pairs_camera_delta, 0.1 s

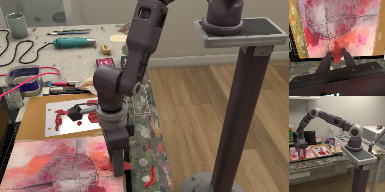R -70 172 735, 0 80 60, -29 -57 77, 38. Camera 608, 0 -80 -60

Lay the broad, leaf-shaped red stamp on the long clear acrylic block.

position x=+0 y=+1 z=+1 rotation rx=-0.1 ry=+0.0 rz=+0.0 grip=-7
